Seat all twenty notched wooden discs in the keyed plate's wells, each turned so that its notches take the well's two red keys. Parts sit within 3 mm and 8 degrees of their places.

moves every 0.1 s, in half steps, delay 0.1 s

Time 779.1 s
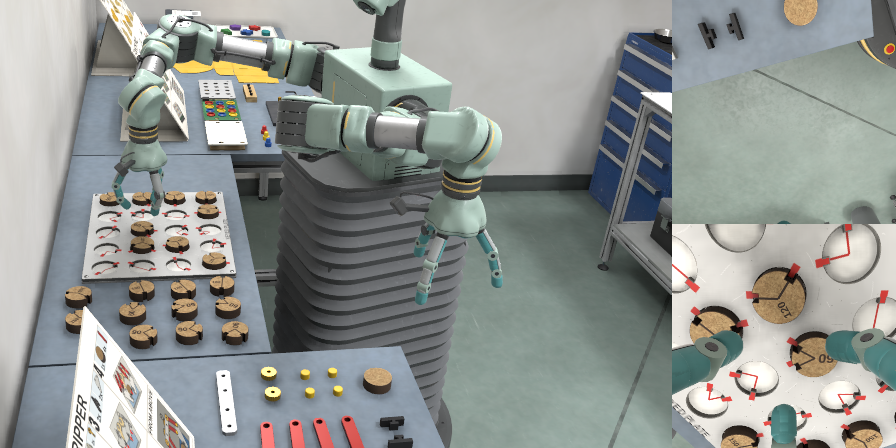C529 R419705640500600500432500573059t500462647i533519647m468519646e424632712 L566670524500600500454500589142t500582647i571459647m429459647e506623557

R516446602
R516452605
R516460605
R516466602
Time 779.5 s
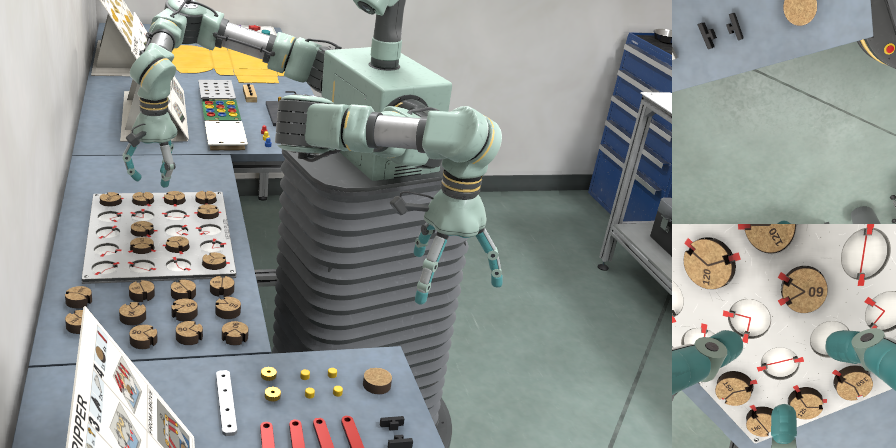C529 R421696657500600499432500573059t500462647i533519647m467519646e426627729 L566670524500600500454500589142t500582647i571459647m429459647e506623557

R515470598
R513476586
R511480572
R510486555
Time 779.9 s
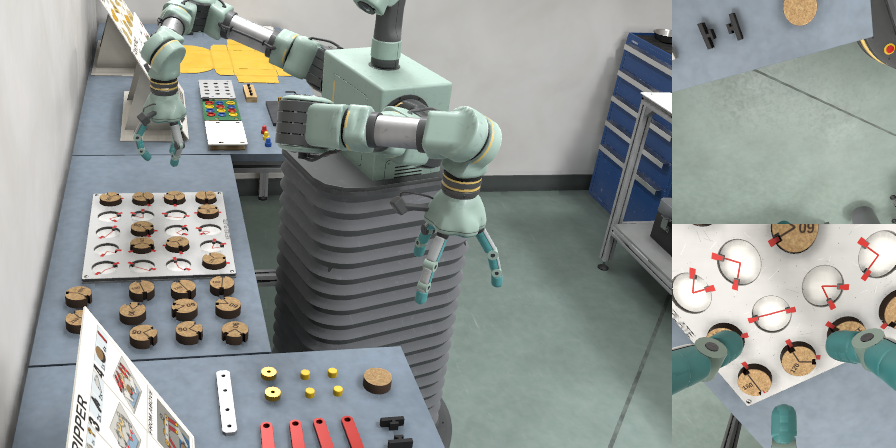C529 R423692672500600500432500573059t500462647i533519647m467519646e429626744 L566670524500600500454500589142t500582647i571459647m429459647e506623557

R508490540
R505494525
hold
hold
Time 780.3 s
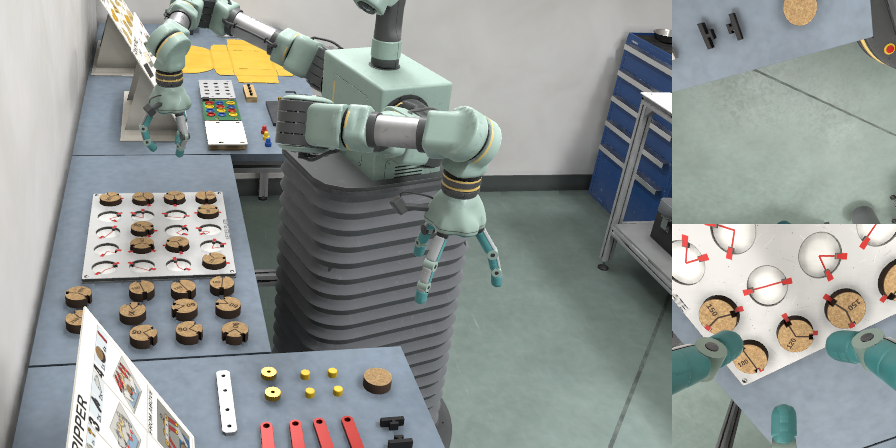C529 R424690678500600500432500573059t500462647i533519647m467519646e431626749 L566670524500600500454500589142t500582647i571459647m429459647e506623557

hold
hold
B500500496
B499500490
B497500482
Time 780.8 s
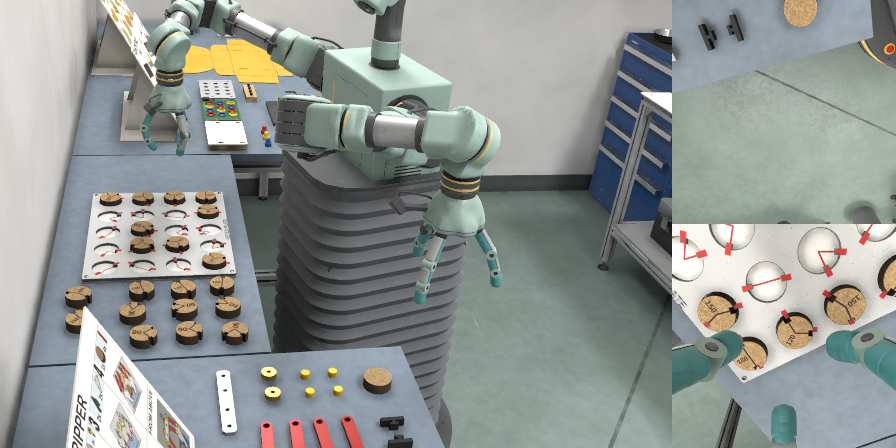C529 R424690680500600500433500574059t500462647i533519647m467519646e432626750 L564670524500600500456500590142t500582647i571459647m429459647e504623557

B496499475
B495499467
B495499460
B494499453
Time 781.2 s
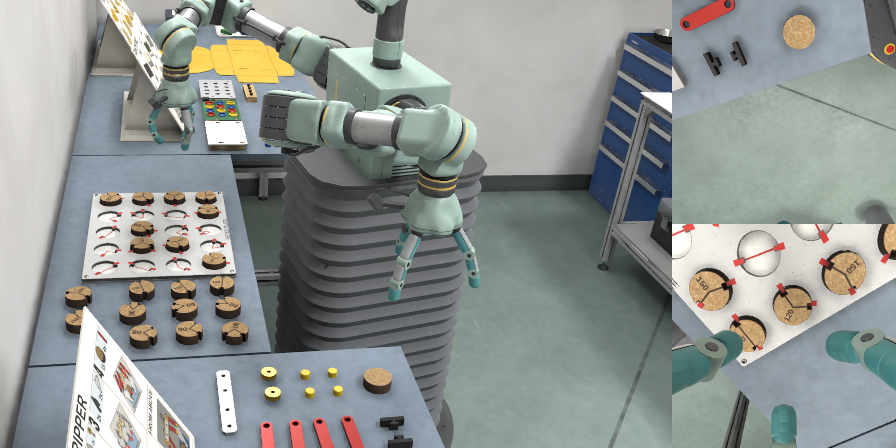C529 R427690692500600500440500580059t500462647i533519647m467519646e441626761 L552670524500600500464500593142t500582647i571459647m429459647e496623562

B493499446
B491499440
B491499434
B490499430
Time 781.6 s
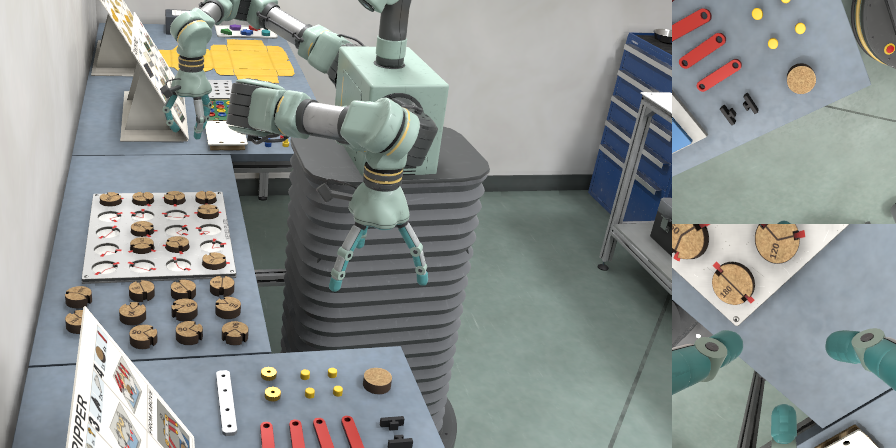C529 R434691713500600500454500589059t500462647i533519647m467519646e459626779 L530670527500600500479500598142t500582647i571459647m429459647e481623574

B490499425
B489499421
B489499417
B488499415
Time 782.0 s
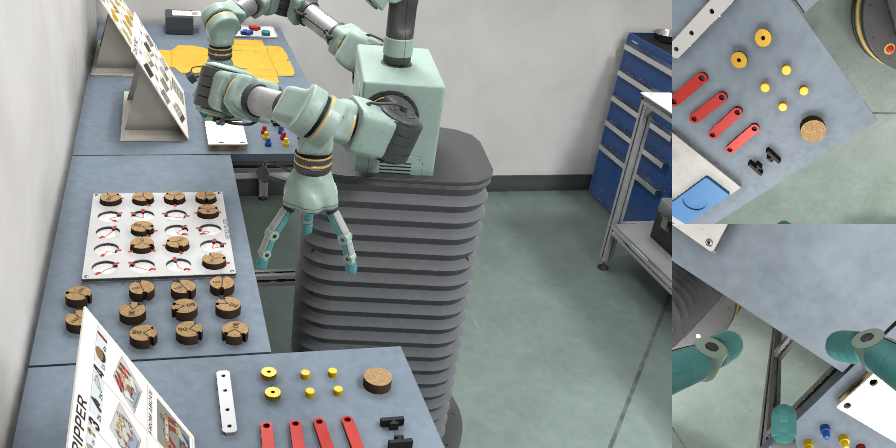C529 R449691739500600500474500597059t500462647i533519647m467519646e488626798 L502670537500600500501500600142t500582647i571459647m429459647e464623594

B488499412
B488499411
B488499410
B488499410
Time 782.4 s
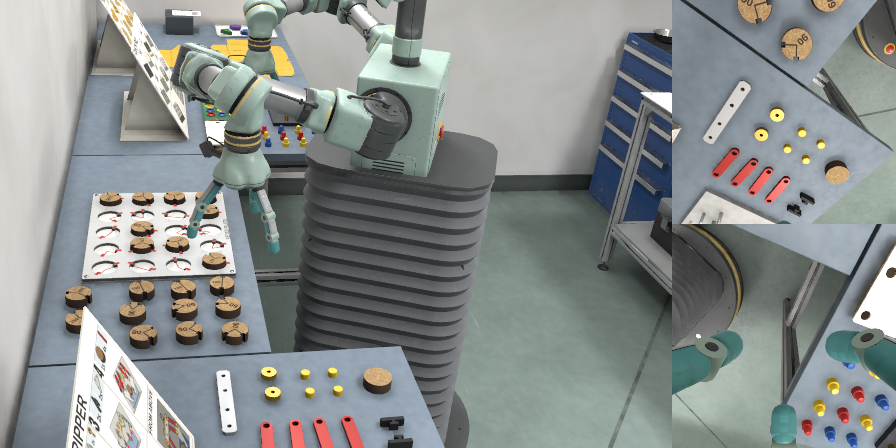C529 R473691764500600500499500600059t500462647i533519647m467519646e525626812 L473670555500600500526500596142t500582647i571459647m429459647e451623619

B488498411
B488498412
B488499414
B488499416
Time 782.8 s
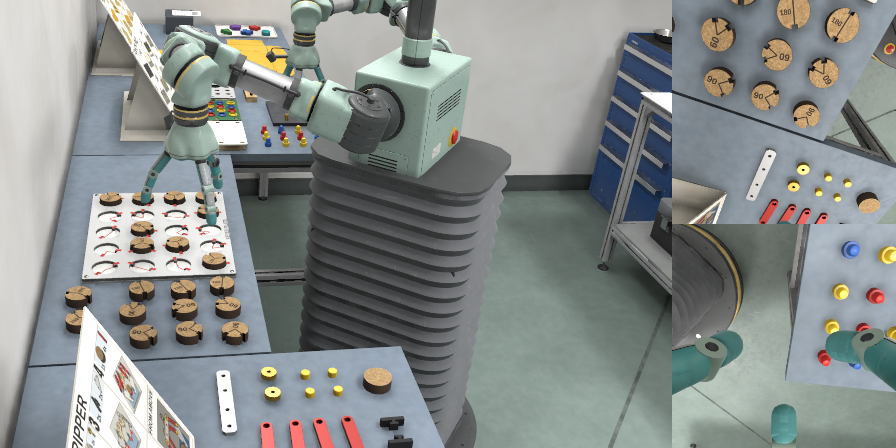C529 R501691783500600500524500597059t500462647i533519647m467519646e564626815 L450670580500600500550500587142t500582647i571459647m429459647e444623648

B489499420
B489499424
B490499428
B491499433
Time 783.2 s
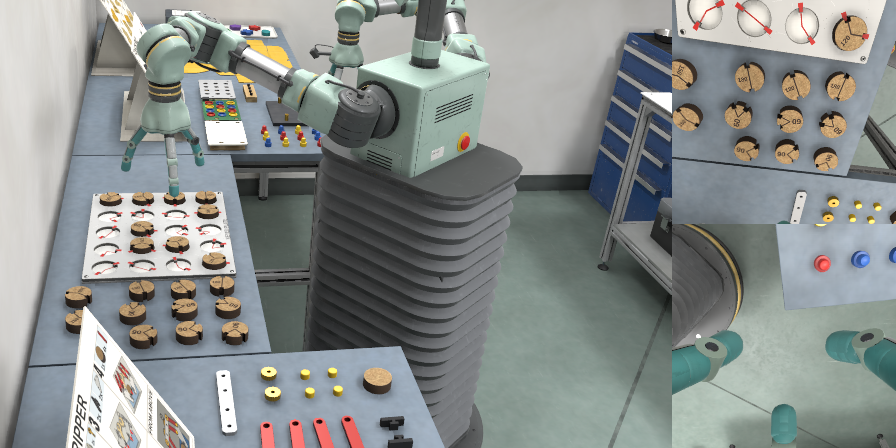C529 R530691792500600500545500589059t500462647i533519647m467519646e598626811 L435670606500600500567500574142t500582647i571459647m429459647e445623673

B492499439
B492499445
B493499451
B494499458
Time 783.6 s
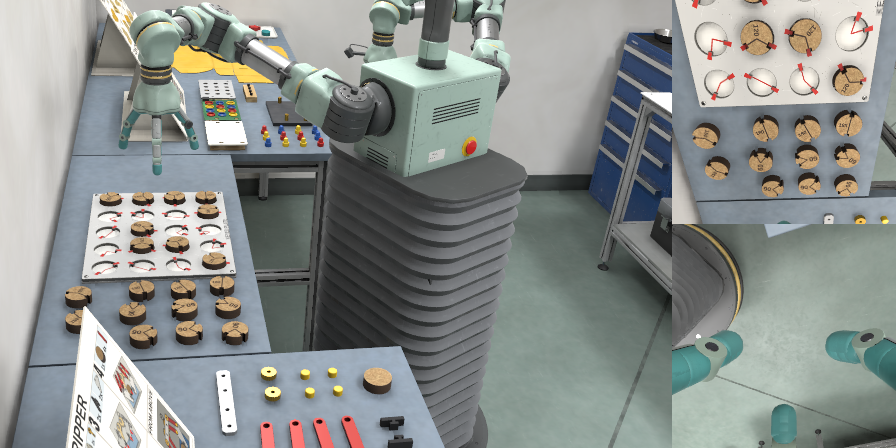C529 R552691795500600500559500581059t500462647i533519647m467519646e622626802 L428670626500600500578500562142t500582647i571459647m429459647e448623692

B495499465
B496500472
B498500480
B499500488
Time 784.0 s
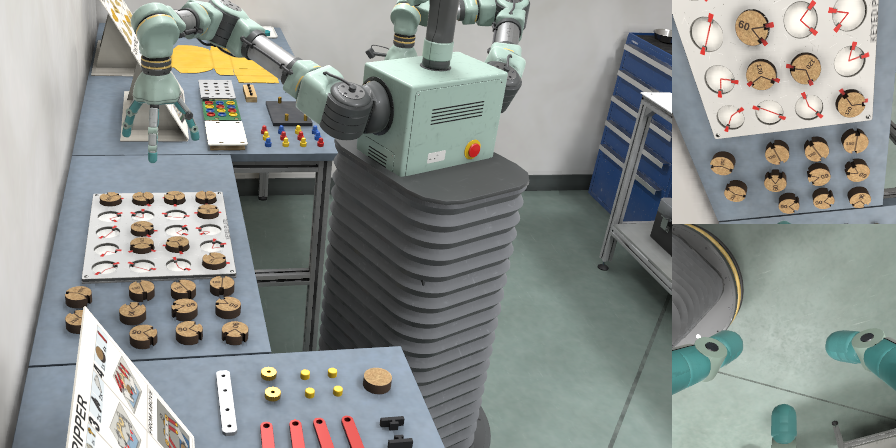C529 R563690795500600500565500576059t500462647i533519647m467519646e634626797 L426670637500600500583500555142t500582647i571459647m429459647e451623701

hold
hold
hold
hold
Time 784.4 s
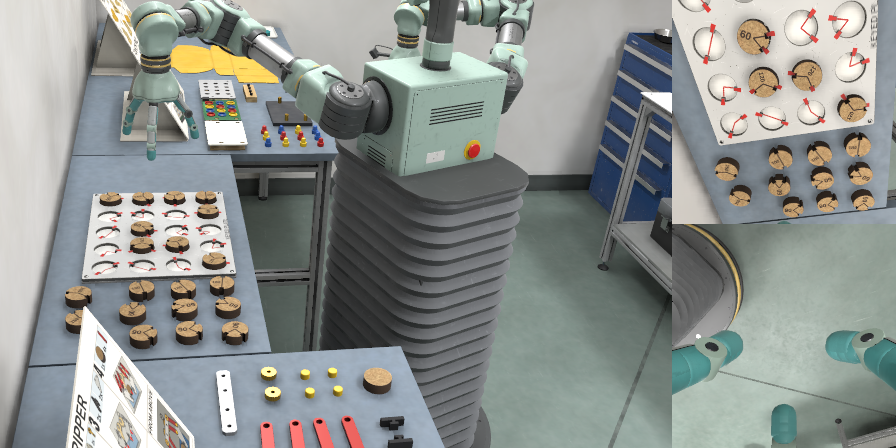C529 R564691795500600500566500575059t500462647i533519647m467519646e635626796 L426670639500600500584500555142t500582647i571459647m429459647e452623702

hold
hold
L506506492t500498500i498501500m502501500
L511514482t500494502i492505503m508505503
L520524468500502500500t500497500i497502500m503502500
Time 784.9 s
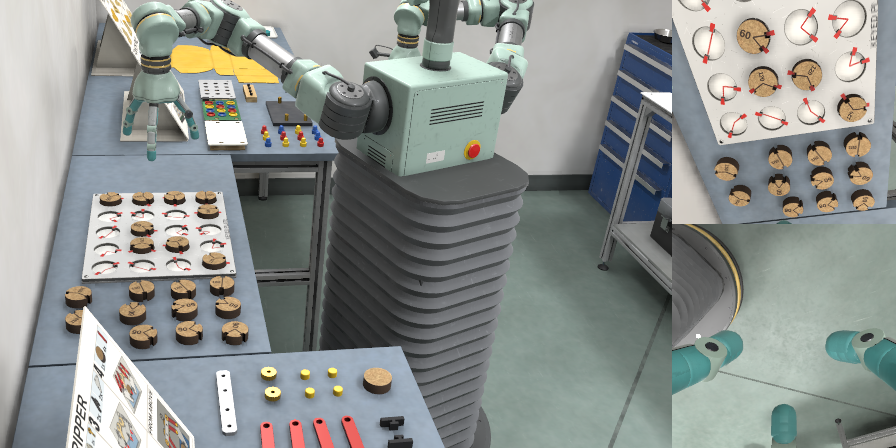C529 R564691795500600500566500575059t500462647i533519647m467519646e635626796 L426671638500600500584500555142t500580647i569460647m431460647e451623701

L528528453500504500500t500496500i497502500m503502500
L536538438500504500500i499501499m501501499
L546544427500506500500t500493499i498501499m502501499
L553550421500506500500t500497499i497501499m503501499
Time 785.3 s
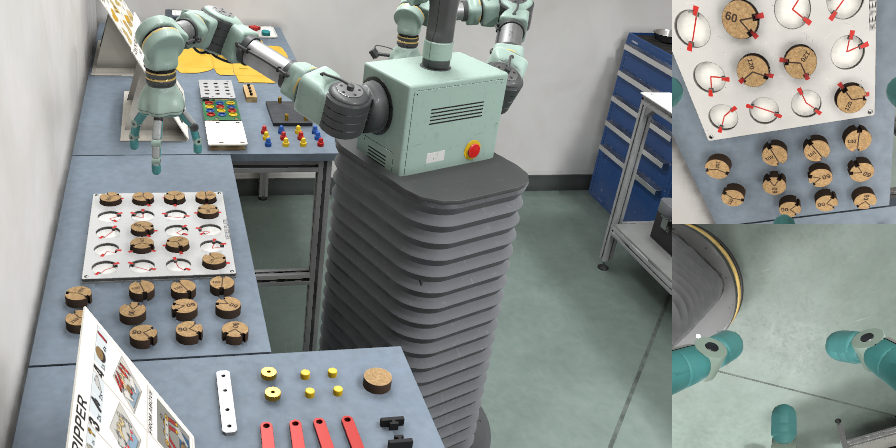C529 R564690795500600500566500575059t500462647i533519647m467519646e635626796 L431677629500600500585500553133t500575647i565463647m435463647e446628696

L559550415500506500500t500494499i497502499m503502499
L561552411500506500500t500498500i496502500m504502500
L561552408500506500500t500494500i496503500m504503500
L560550404500506500500t500495500i495503500m505503500e458554407
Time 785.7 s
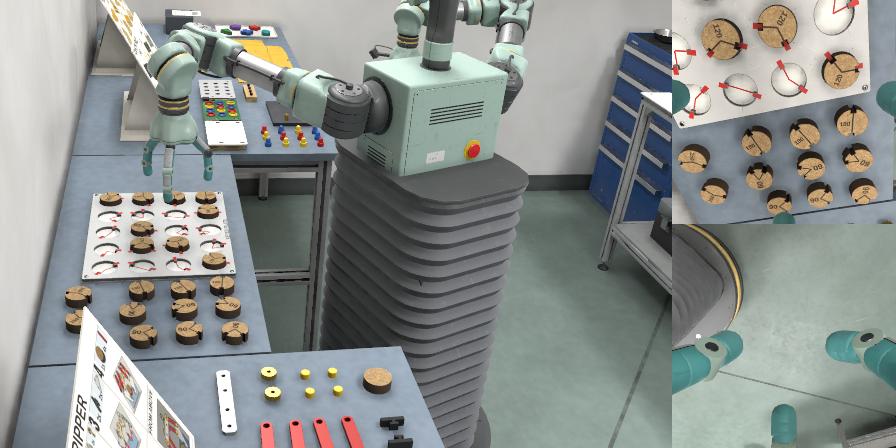C529 R564690795500600500566500575059t500462647i533519647m467519646e635626796 L441686615500600501587500550123t500569646i560465647m440465647e438635683

L556548400500506500500t500494500
L559548400500506500500t500493500i495502500m505502500
L562548403499506498500t500496500i495503500m505503500
L563552407497506500500t500494500i495503500m505503500
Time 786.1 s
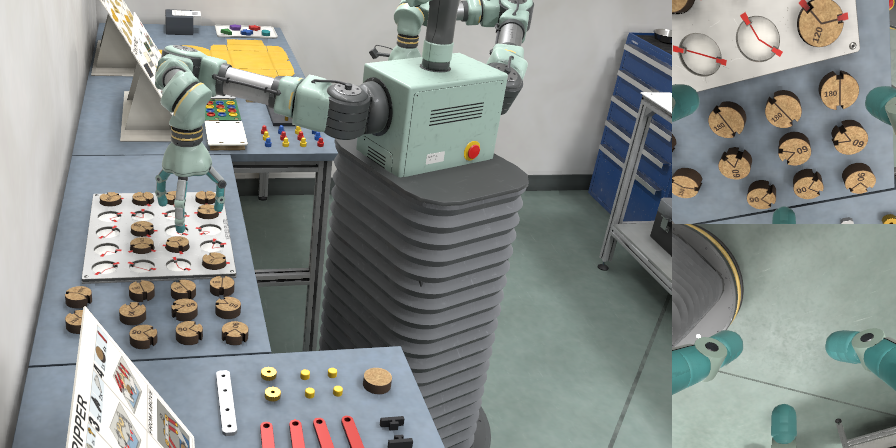C529 R564690795500600500566500575059t500462647i533519647m467519646e635626796 L450694599500600501589499547109t500561646i555468646m445468646e433643665

L563554410498506501500t500493500i495503500m505503500
L565554410498506501500i495503500m505503500
L566552407500506500500t500494500i495503500m505503500
L565552410500508500500t500495500i495503500m505503500
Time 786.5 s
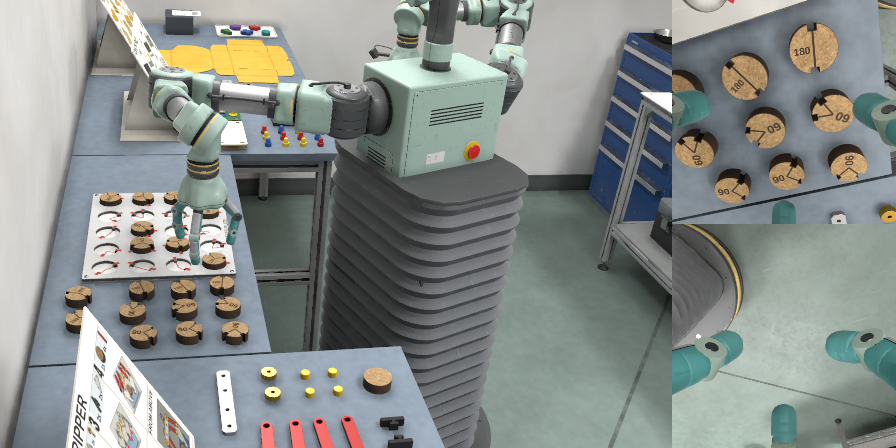C529 R564690795500600500566500575059t500462647i533519647m467519646e635626796 L460704584500600500590500543096t500554646i549472646m451472646e431649647

L562552413t500494500i495503500m505503500
L559554415498506501500t500495500i495503500m505503500
L555556416497506500500t500494500i495503500m505503500
L549554422i495503500m505503500
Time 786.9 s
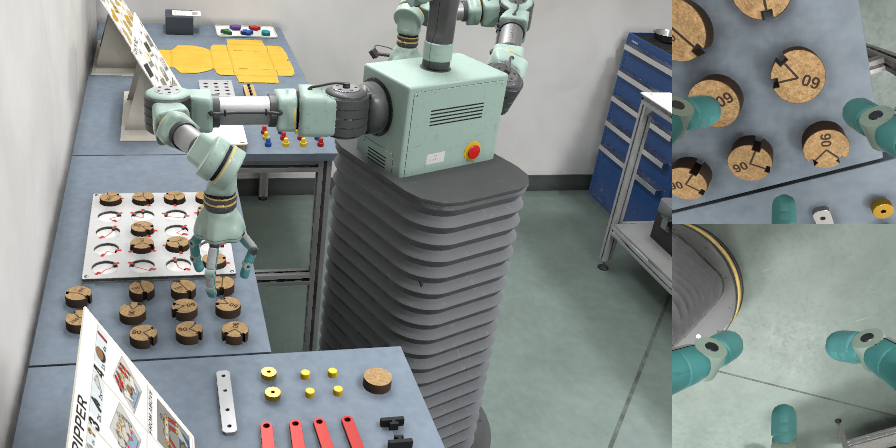C529 R564690795500600500566500575059t500462647i533519647m467519646e635626796 L470713570500600501592500540083t500548646i544475646m456475646e434653629

L544552431499504498500t500496500i495503500m505503500
L536546446500504500500t500495500i496503500m504502500
L527544461i496502500m504502500
L516536476t500495500i496502500m504502500
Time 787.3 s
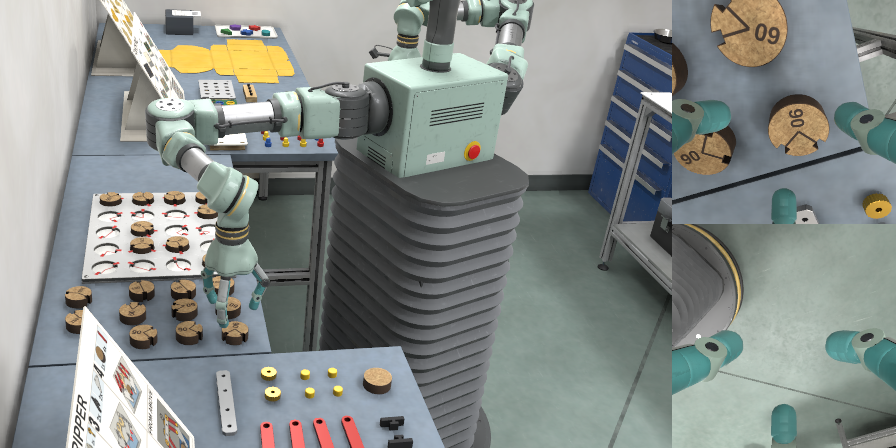C529 R564690795500600500566500575059t500462647i533519647m467519646e634626796 L476721560500600501593500538071t500542646i539478646m461478646e438654617

L508528485t500496500i496502500m504502500
L505516493i496502500m504502500
Lt500497500i496502500m504502500
Lt500491498i489506497m511507497
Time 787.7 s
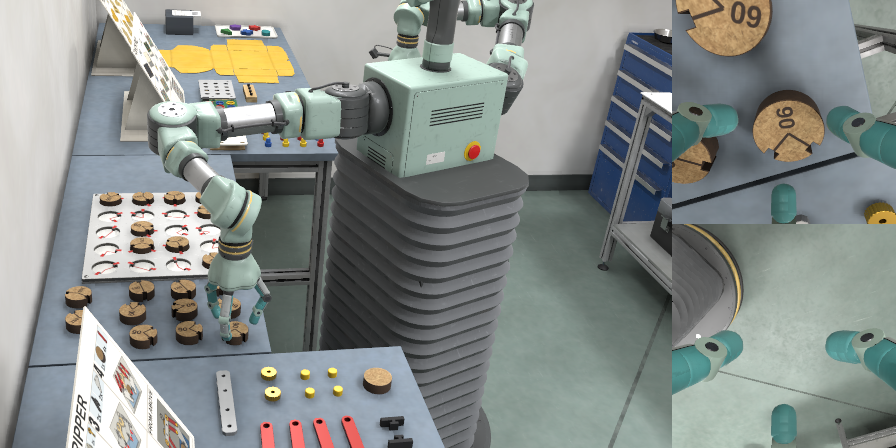C529 R564690795500600500566500575059t500462647i533519647m467519646e634626796 L477726559500600500593500537062t500538646i534480646m466480646e439655615

Lt500498500i497502500m503502500
Lt500502501i501500501m499500501
Lt500505501
hold
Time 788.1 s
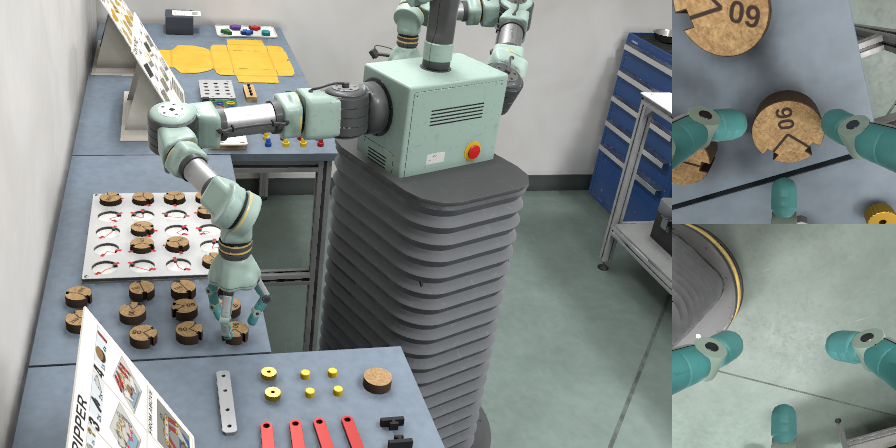C529 R564690795500600500566500575059t500462647i533519647m467519646e634626796 L477726559500600500593500538057t500537647i532482647m468482647e439655615

Li501499500m499499500
L503494497
hold
hold
hold
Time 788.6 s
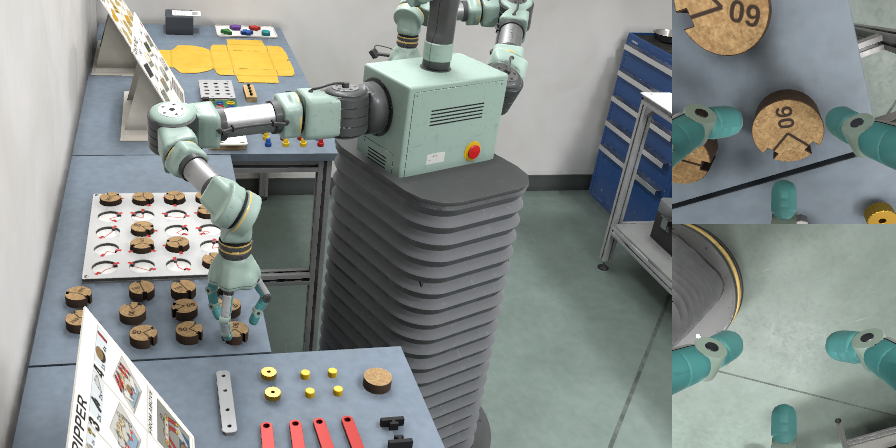C529 R564690795500600500566500575059t500462647i533519647m467519646e634626796 L477725558500600500593500538060t500538646i533481647m467481647e439655615

L503498500
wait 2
L507502502
L508506503
L508514503
L507518502
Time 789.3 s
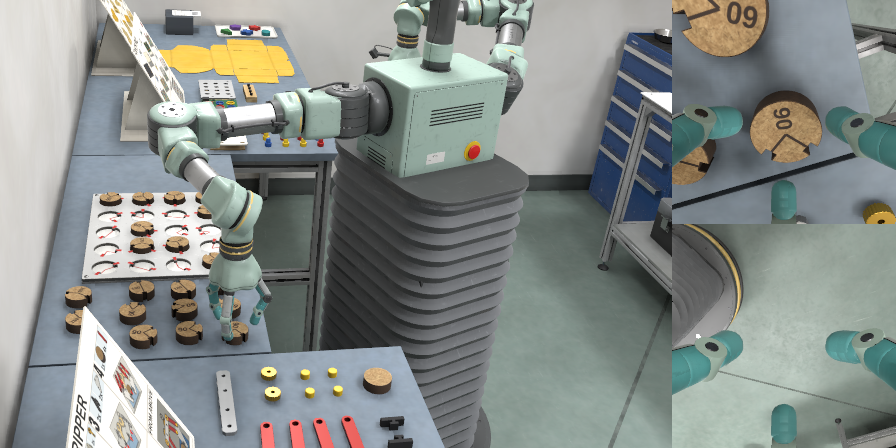C529 R564690795500600500566500575059t500462647i533519647m467519646e634626796 L477726559500600500593500537060t500538646i533481647m467481647e439655615

L504518502
L503516500
L503510500
L504506499
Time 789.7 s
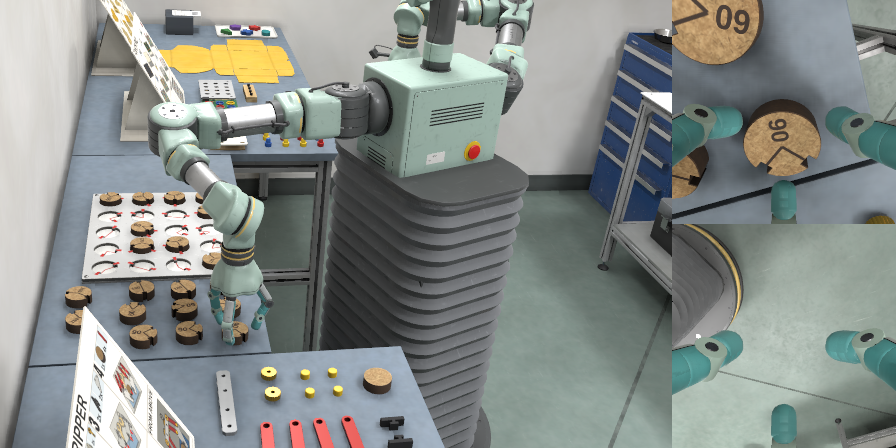C529 R564690795500600500566500575059t500462647i533519647m467519646e634626796 L478729559500600500593500537060t500538646i533481647m467481647e439655614

hold
hold
L502498499
Lt500492500i492504500m508505500
Lt500488500i489506500m511506500
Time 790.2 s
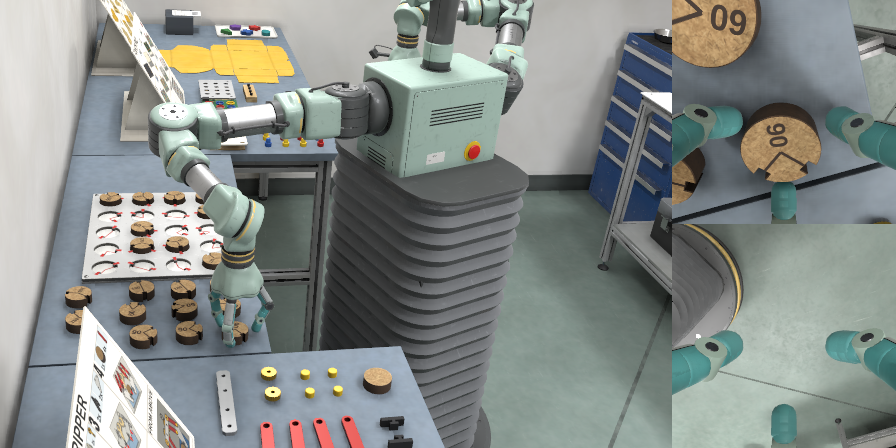C529 R564690795500600500566500575059t500462647i533519647m467519646e634626796 L478730559500600500593500538060t500538646i533481647m467481647e439655614

Lt500492500i493504500m507504500
Lt500497499i495503498m505503498
Lt500493497i489507495m511506495
Lt500488495i483510492m517510492
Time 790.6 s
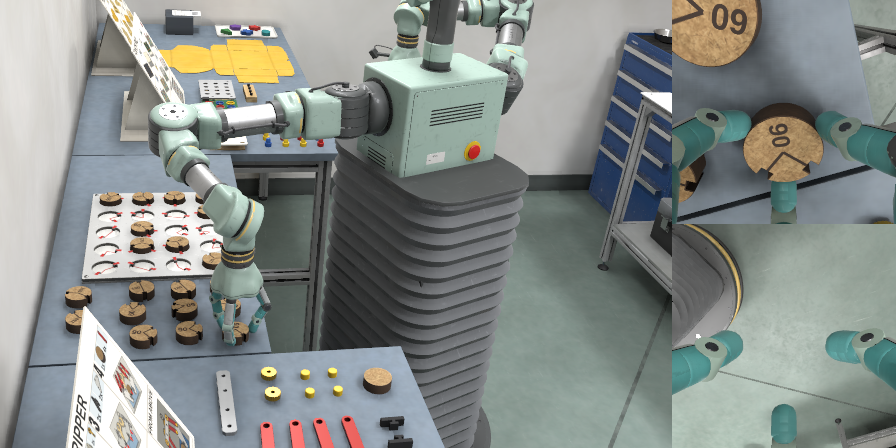C529 R564690795500600500566500575059t500462647i533519647m467519646e634626796 L478730559500600500593500538047t500531647i527484647m473484647e439655614

Lt500487495
hold
Lt500488496
hold
